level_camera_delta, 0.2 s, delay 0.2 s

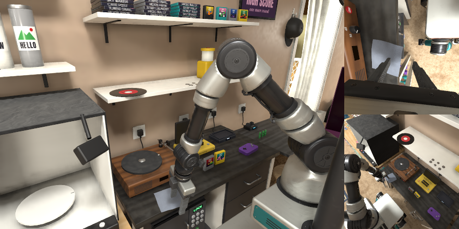R 20 637 667, -10 97 22, 40 24 -89, 72. Camera 1451, 0 34 94, 100 1 0

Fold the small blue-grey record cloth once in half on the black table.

R500528500501501500500
